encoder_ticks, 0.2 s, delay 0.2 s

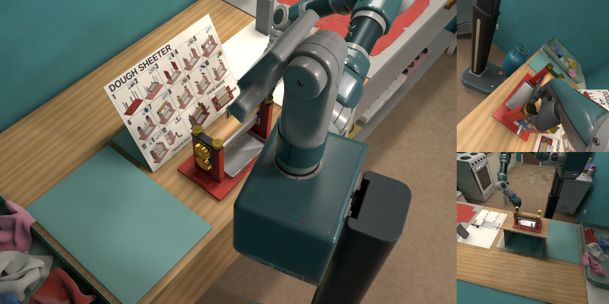R joints 28 107 -72 95 149 -61 -122, 256 -478 194, 0 0 -100, 16 99 0, 11, tips 10 29 124, 16 64 125, 7 45 63, -10 43 55, -22 42 51. Torso joints 843. Base. Camera -39 460 1220, 25 -55 -80, -91 -41 0
2372,3271,1233,3130,3742,1355,658,11,10,29,124,16,64,125,7,45,63,-10,43,55,-22,42,51,843,0,0,2048

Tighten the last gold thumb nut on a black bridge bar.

2374,3276,1224,3132,3758,1370,667,0,25,67,106,23,30,108,7,45,63,-10,43,56,-21,42,51,843,0,0,2048
